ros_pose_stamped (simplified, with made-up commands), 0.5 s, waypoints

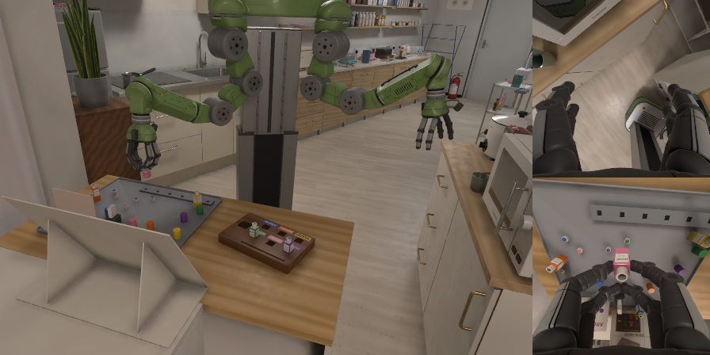R 283 -510 150, 12 -7 -99, 39 92 -1, 16, tips 18 -15 146, 18 17 146, -18 4 145, -18 -6 145. L 391 509 253, 15 15 -98, 46 -89 -6, 126, tips 18 74 147, 18 -74 147, -18 -74 147, -18 74 147. Base. Camera 1476 -318 672, -88 18 -43, 18 98 4
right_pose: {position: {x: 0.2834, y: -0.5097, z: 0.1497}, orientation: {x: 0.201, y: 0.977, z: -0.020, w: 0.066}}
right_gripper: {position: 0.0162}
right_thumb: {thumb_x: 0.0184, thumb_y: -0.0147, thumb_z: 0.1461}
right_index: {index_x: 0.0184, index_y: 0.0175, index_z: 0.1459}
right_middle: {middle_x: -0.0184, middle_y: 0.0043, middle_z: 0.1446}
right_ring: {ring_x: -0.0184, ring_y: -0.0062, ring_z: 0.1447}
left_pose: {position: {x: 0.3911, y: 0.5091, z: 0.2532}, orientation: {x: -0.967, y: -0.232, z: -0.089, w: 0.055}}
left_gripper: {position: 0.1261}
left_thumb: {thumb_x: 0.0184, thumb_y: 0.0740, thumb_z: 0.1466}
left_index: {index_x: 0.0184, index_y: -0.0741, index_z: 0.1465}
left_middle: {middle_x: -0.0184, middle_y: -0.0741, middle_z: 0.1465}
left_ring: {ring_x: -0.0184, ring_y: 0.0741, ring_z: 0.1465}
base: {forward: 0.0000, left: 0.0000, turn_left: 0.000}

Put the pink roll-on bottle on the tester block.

right_pose: {position: {x: 0.4397, y: -0.3793, z: 0.1487}, orientation: {x: -0.009, y: 0.998, z: 0.003, w: 0.065}}
right_gripper: {position: 0.0016}
right_thumb: {thumb_x: 0.0184, thumb_y: 0.0011, thumb_z: 0.1391}
right_index: {index_x: 0.0184, index_y: -0.0039, index_z: 0.1361}
right_middle: {middle_x: -0.0184, middle_y: -0.0136, middle_z: 0.1352}
right_ring: {ring_x: -0.0184, ring_y: 0.0119, ring_z: 0.1353}
left_pose: {position: {x: 0.3909, y: 0.5091, z: 0.2533}, orientation: {x: -0.967, y: -0.232, z: -0.089, w: 0.054}}
base: {forward: -0.0001, left: -0.0001, turn_left: 0.000}
